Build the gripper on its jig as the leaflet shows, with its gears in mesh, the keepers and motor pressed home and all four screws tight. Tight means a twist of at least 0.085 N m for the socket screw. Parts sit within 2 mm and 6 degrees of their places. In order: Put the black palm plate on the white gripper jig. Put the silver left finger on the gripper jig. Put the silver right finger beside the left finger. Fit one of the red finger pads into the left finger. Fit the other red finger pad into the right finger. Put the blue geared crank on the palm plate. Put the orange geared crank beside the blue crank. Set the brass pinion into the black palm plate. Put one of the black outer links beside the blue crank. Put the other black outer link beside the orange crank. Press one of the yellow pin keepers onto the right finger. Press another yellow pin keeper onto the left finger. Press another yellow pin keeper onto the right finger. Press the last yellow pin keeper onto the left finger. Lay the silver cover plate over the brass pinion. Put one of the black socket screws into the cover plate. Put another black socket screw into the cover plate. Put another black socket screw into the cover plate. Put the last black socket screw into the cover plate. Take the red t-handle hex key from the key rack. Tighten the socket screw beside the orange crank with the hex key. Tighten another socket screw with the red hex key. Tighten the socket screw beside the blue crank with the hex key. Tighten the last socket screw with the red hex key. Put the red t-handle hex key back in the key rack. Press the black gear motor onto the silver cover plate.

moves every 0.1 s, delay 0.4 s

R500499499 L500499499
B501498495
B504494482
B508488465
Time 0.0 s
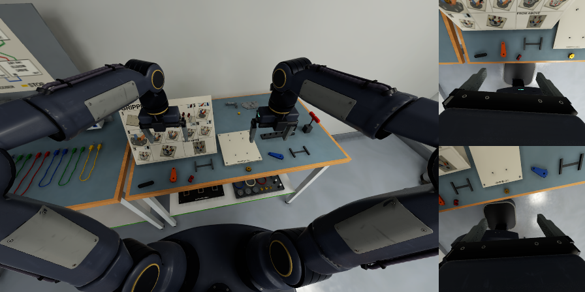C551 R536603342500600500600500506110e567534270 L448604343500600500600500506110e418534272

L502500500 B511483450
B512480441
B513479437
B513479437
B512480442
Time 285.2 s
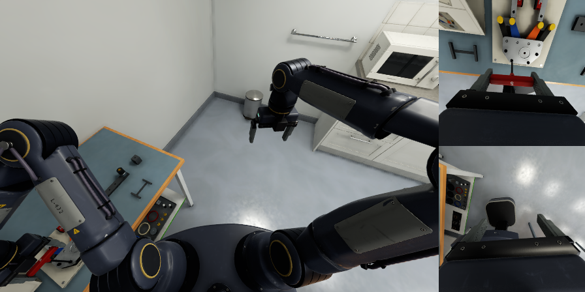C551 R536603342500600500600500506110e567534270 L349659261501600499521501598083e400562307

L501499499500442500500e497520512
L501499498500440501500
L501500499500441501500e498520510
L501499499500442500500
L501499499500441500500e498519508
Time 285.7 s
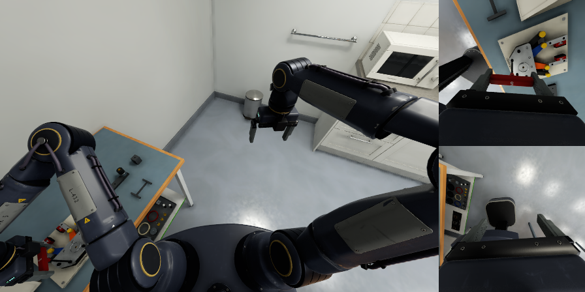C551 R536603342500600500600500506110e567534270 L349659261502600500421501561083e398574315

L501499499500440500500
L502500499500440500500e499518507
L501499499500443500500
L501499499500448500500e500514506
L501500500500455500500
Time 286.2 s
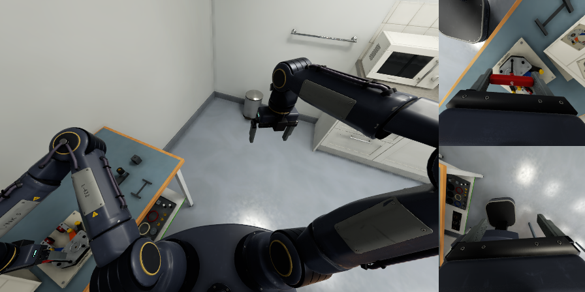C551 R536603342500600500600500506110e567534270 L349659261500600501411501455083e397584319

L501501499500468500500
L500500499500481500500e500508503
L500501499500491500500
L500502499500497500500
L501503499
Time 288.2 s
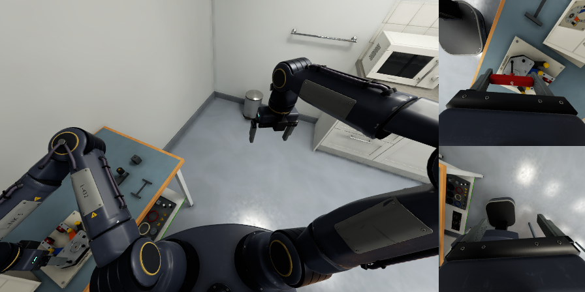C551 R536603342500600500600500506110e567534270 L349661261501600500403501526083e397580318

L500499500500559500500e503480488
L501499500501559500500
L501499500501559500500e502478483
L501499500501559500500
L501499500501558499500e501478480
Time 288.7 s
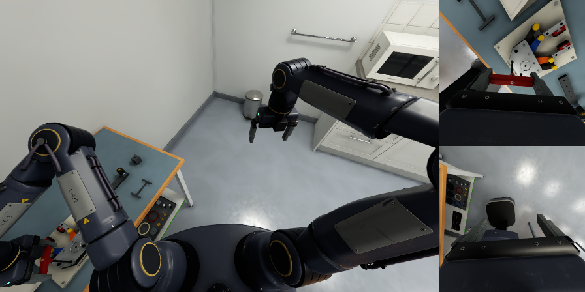C551 R536603342500600500600500506110e567534270 L349661261500600499480501598083e398570312

L501499500501558499500e501479479
L502499500501559500500e501479476
L502499500501558500500
L502499500501560499500e500480472
L502499500501560499500
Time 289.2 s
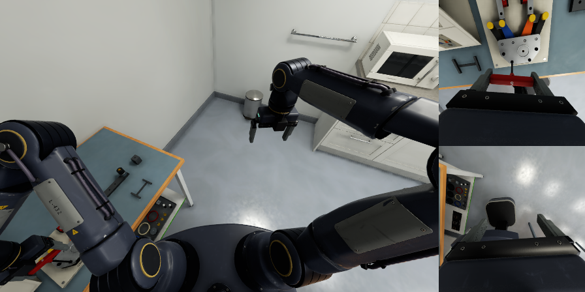C551 R536603342500600500600500506110e567534271 L349661261500600499579501561083e399558302

L502499499502558499500e499484471
L502498499502554499500
L502496499500533499500e502487475
L502493499500508500500
L501493499500477500500
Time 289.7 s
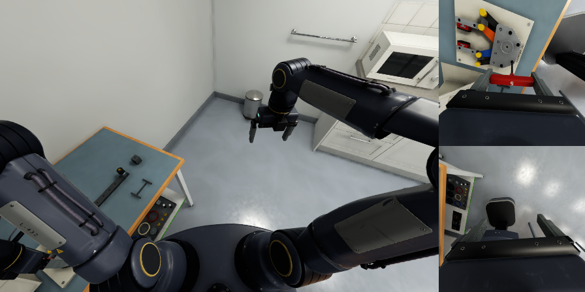C551 R536603342500600500600500506110e567534271 L349661261499600500590501456083e399547287

L500496499500453500500
L500498500500442500500e501514530
L500499499500441500500
L500499499499440500500e499520532
L500499499500440500500
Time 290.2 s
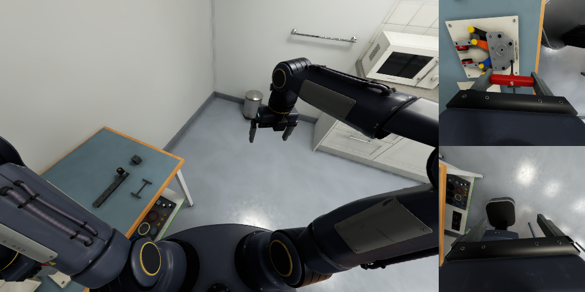C551 R536603342500600500600500506110e567534271 L349659261500600499592500462083e400545284

L501500499500441500500e497522528
L501500498500441500500
L500499498500441500500e497524523
L500499498500440500500
L501499499500441500500e497524519
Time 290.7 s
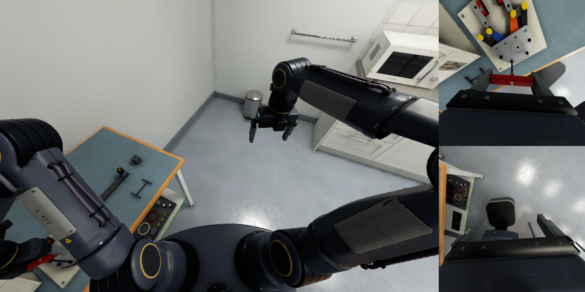C551 R536603342500600500600500506110e567534271 L349659261501600499575500566083e400556301

L501499499500441500500
L501500499500442500500e496521513
L501500498500440500500
L501499498500440500500e497521512
L501499499500440500500
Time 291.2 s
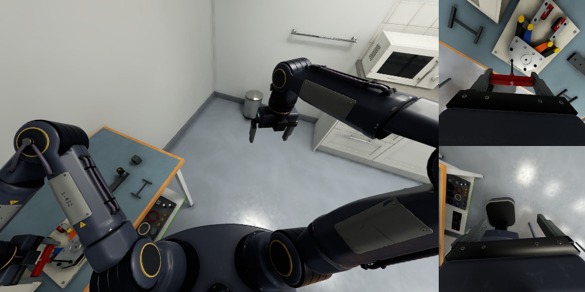C551 R536603342500600500600500506110e567534270 L349659261502600500475501597083e399568311

L501500500500440500500e498520510
L501499499500440500500
L501499499500440500500e499517508
L501499499500440501500e499519508
L501499499500441501500
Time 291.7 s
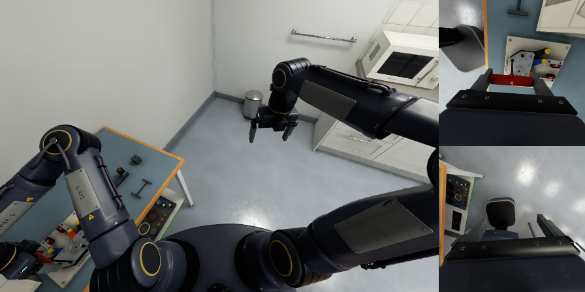C551 R536603342500600500600500506110e567534270 L349659261501600501402501519083e397579317

L501500499500442500500e500515506
L501500499500448500500
L501500500500456500500e500513504
L500500500500470500500
L500501499500482500500
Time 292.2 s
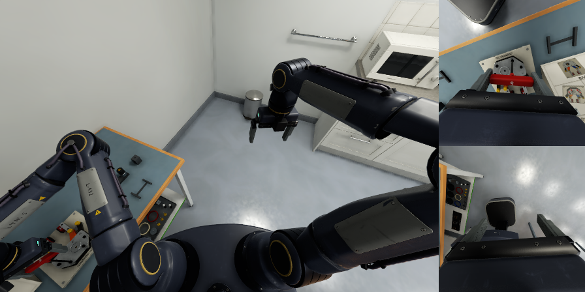C551 R536603342500600500600500506110e567534270 L350659261499600501439501421083e397588321

L501501499500491500500
L501501499
L501503499
L500505499
hold
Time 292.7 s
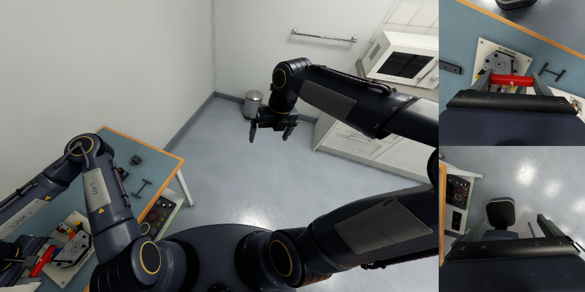C551 R536603342500600500600500506110e567534270 L350660261499600501485501401083e397592322

L501501499
hold
hold
L501500499500522499500e499499499
L501500499500545499500
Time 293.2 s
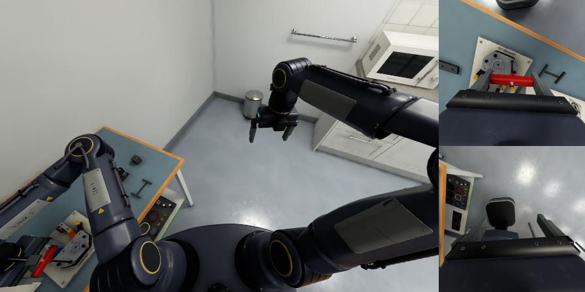C551 R536603342500600500600500506110e567534270 L350661261499600501485500401083e396592322

L501500499500555499500e500488496
L501500499500556499500
L501500499500554500500e501488496
L501500499500555500500
L500500499500554499500e500488495
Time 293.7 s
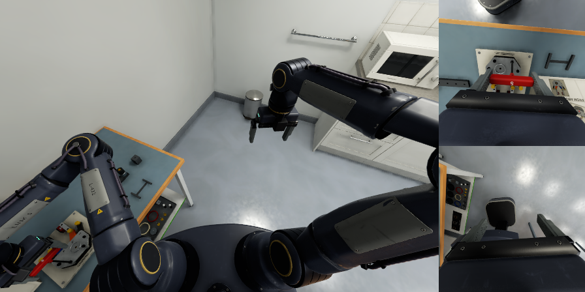C551 R536603342500600500600500506110e567534270 L350661261500600500436500423083e396589321

L500500499500555499500
L501500499501554500500e501486494
L501500499501555500500
L500500499500555500500e501484491
L500500499500555499500
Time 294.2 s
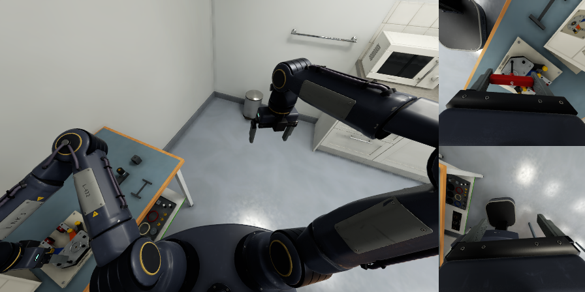C551 R536603342500600500600500506110e567534270 L349661261501600499401501514083e397582318

L500500500500554500500e501483490
L501500500501555500500
L501500500501555500500e502482488
L501500500501554500500
L501500500500554500500e502481485
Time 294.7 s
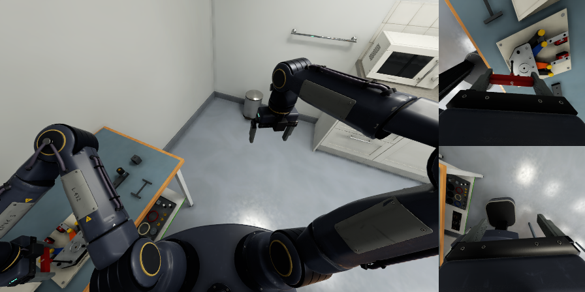C551 R536603342500600500600500506110e567534270 L349661261500600499460501592083e398573314

L501500500500555499500
L501500500501555499500e500481481
L501500500501555499500
L502500500501555500500e500480478
L502500500501556500500
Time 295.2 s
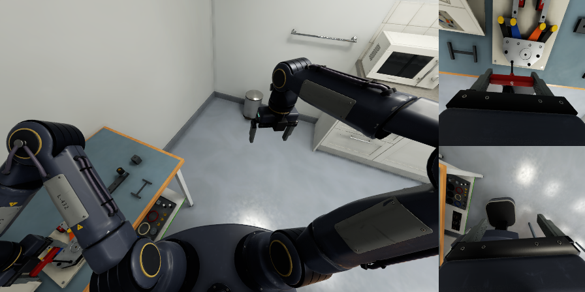C551 R536603342500600500600500506110e567534270 L349661261500600499558501582083e399562306

L502500500501555499500
L501500499501552499500e499485475
L502500499501546499500
L502500499501538499500
L502500499501529499500
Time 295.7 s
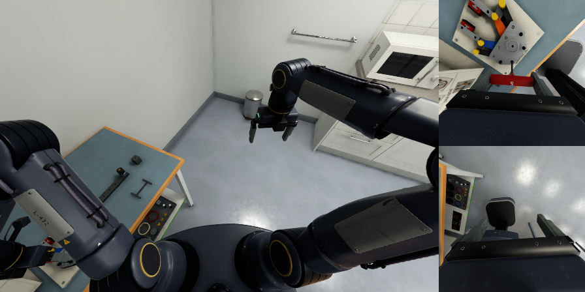C551 R536603342500600500600500506110e567534271 L349662261499600499600501491083e399551294

L502500499501520499500e498493482
L502500500500510499500
L502500500500504499500
hold
hold
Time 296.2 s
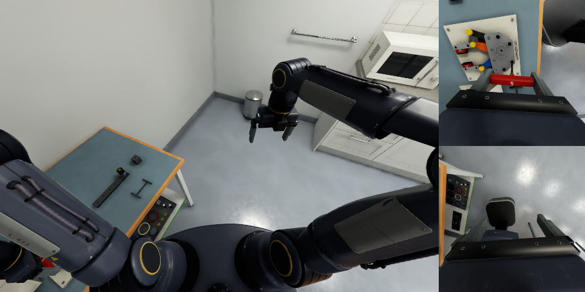C551 R536603342500600500600500506110e567534271 L349661261499600500574501433083e399546283

L502499499500494500500
L501497499500489500500
L501488499500490500500
L501479499500491499500
L500476499500479500500
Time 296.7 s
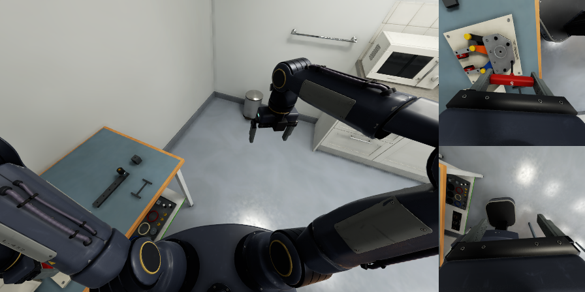C551 R536603342500600500600500506110e567534271 L350661261499600500574501433083e399545282

L498479499500464500500e511501516
L498487499500454500500e505510526
L498495499501449500500e499516530
L498499498501448500500e496519528
L497499498500446500500
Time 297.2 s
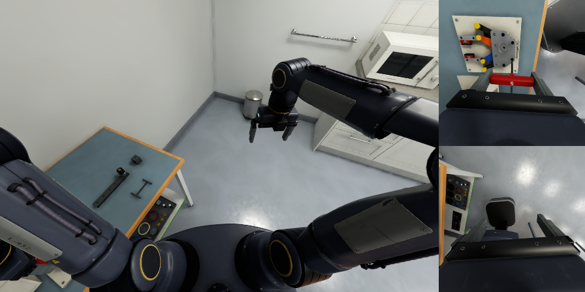C551 R536603342500600500600500506110e567534271 L349652261499600499593501464083e405543285

L498499498500448500500e495521525
L498500498501447501500
L498500498501448501500e494522521
L498499498501446500500
L498499499501446500500e494524519
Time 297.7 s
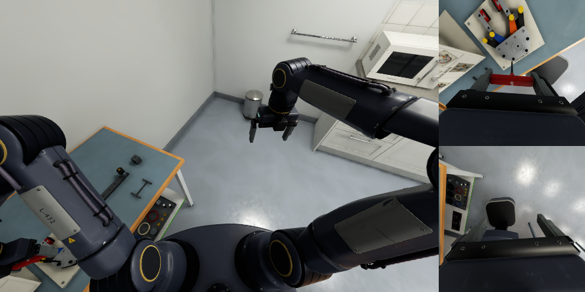C551 R536603342500600500600500506110e567534271 L348651261500600499581501558083e404553300

L498499498500447500500
L498500498500447500500e494523515
L498500499501447501500
L498499498501447501500e494521511
L498499498501447500500
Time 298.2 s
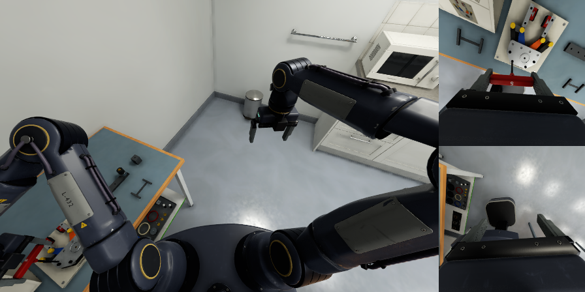C551 R536603342500600500600500506110e567534270 L346651260499600499495501600083e401566310

L498499498501448500500e494520508
L498499499500447501500
L498499499500447501500e495519507
L498499498501446500500
L498500498501447500500e494517504
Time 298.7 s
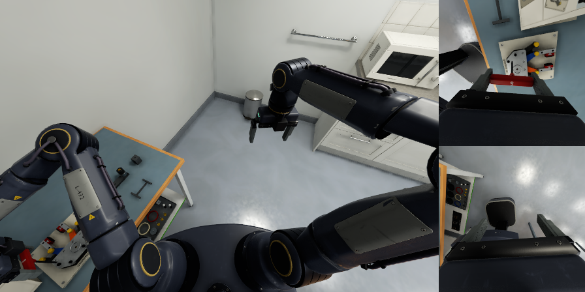C551 R536603342500600500600500506110e567534270 L345651260499600500413500549083e397577316

L498500498501448501500
L498499499501447501500e496517504
L498499499501447500500
L498500498500447500500e495514501
L498499498500447500500e496515502
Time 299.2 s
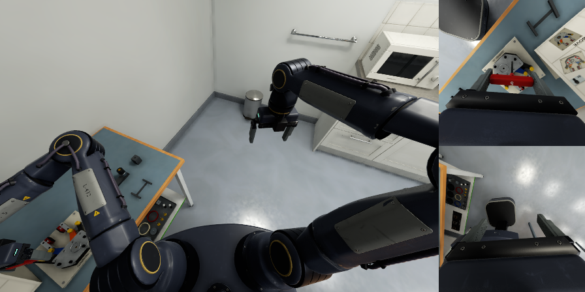C551 R536603342500600500600500506110e567534270 L343651260499600500412499453083e395586319

L498499499501448501500
L498499499501447501500e496513501
L498499498501451500500
L499499498501455500500e496511500
R501500499 L499499499500463500500
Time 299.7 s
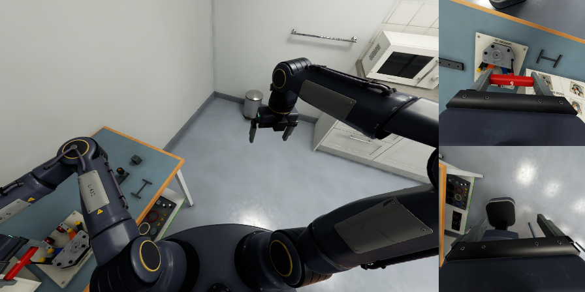C551 R536603342500600500600500506110e567534270 L342651260499600500491499400083e392594320

L500500499500470500500e498512501
L500502498500480500500e492538500
Re500499501 L500505499500489500500e488560496
L500506500e493544496
Le497517497
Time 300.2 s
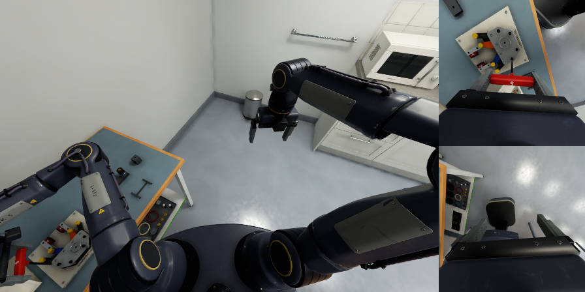C551 R536603342500600500600500506110e567534270 L341651259499600499563500422083e390600320

hold
hold
hold
hold
hold
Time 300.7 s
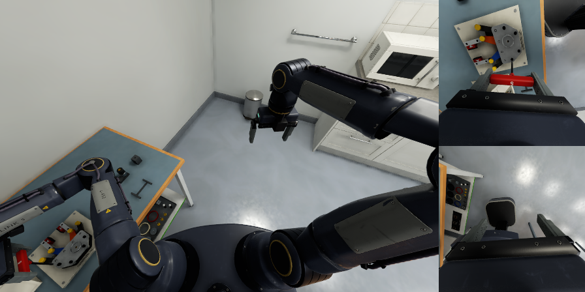C551 R536603342500600500600500506110e567534271 L340653259499600499570500429083e387617318

L501508499501500500500e502497502
L502515500e504496503
Re500500500 L502511500e504498503
hold
hold
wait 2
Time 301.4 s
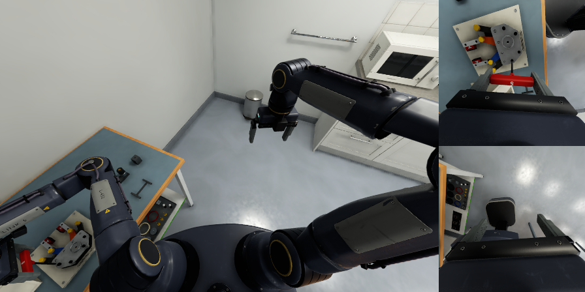C551 R536604342500600500600500506110e567535271 L341658260500600500570501429083e388617319

L501498499500508500500e502486502
L500497499500517500500e505471504
L500495499500529500500e505469503
L501493499499538500500
L500492499499541500500
